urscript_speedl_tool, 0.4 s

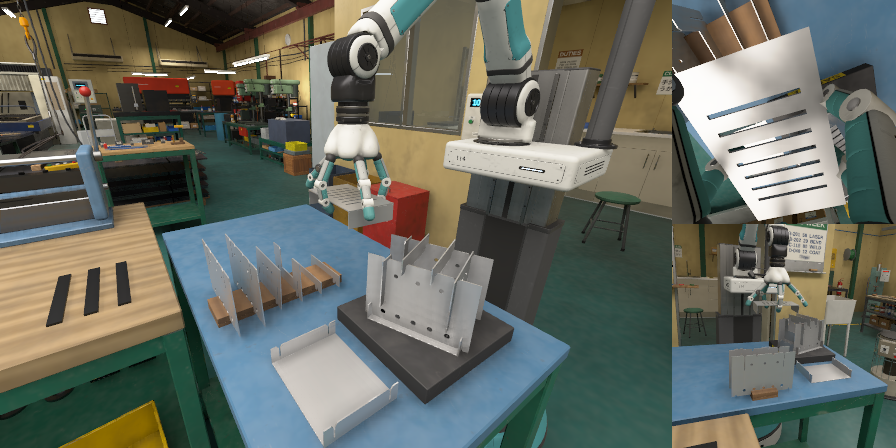R 32 192 588, 1 100 -1, 74 -1 -67, 158, tips 0 -119 127, 43 -14 148, 26 36 148, -69 95 129, -45 -15 148. Base. Camera 427, 0 38 93, 100 0 0

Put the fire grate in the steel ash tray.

speedl(in_tool([-0.189, 0.129, 0.008, -0.04, -0.01, -0.10]), a=5)
rq_move(0)
set_thumb([0.000, 0.000, 0.000])
set_index([0.000, 0.000, 0.000])
set_middle([0.000, 0.000, 0.000])
set_ring([0.000, 0.000, 0.000])
set_little([0.000, 0.000, 0.000])
set_base([0.000, 0.000, 0.000])
